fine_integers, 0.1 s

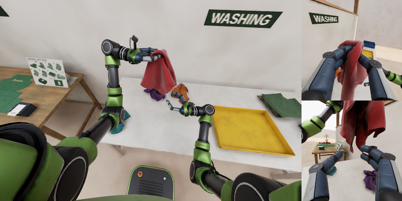R 551 -61 334, 46 86 21, 85 -50 18, 42, tips 0 -30 146, 12 29 147, -12 29 147. L 610 44 589, 33 -94 -9, -94 -33 0, 0, tips 0 6 146, 12 -6 148, -12 -6 147. Base. Head 8 52. Camera 109 11 862, 61 9 -79, 14 -99 0
55052,-6123,33426,-13244,-9710,-18340,4243,0,-3032,14551,1151,2930,14677,-1151,2911,14682,60987,4403,58906,15282,-10821,14009,0,0,573,14613,1151,-565,14788,-1152,-617,14708,0,0,0,1396,9073

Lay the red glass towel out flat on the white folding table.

55732,-4418,33554,-12956,-10285,-18726,4275,0,-2980,14550,1151,2938,14676,-1152,2936,14681,60980,4397,58916,15274,-10820,14011,0,0,-2673,12355,1152,2332,13107,-1152,1959,13221,24,6,1,1399,9072
